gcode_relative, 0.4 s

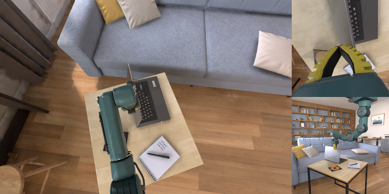R 445 95 811, 11 -1 -99, 34 -94 4, 0. Base. Camera 256 6 1474, 36 4 -93, 11 -99 0

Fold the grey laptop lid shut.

G91 G1 X26.8 Y-84.2 Z-27.3 A0.1 B-5.5 C0.1 S0.3
